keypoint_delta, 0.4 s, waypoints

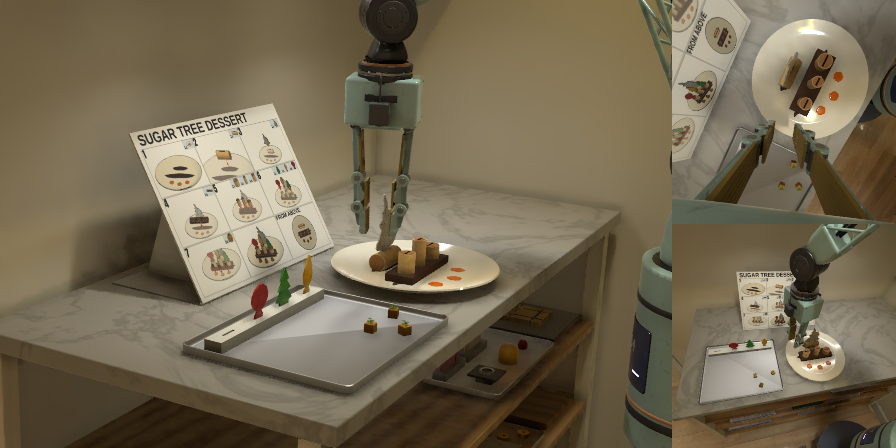R 91 478 1819, 1 100 1, 98 -1 -18, 37. Base. Camera 608, 1 26 97, 100 -4 0

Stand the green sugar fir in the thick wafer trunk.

R427495434510499505486500491 B500500500
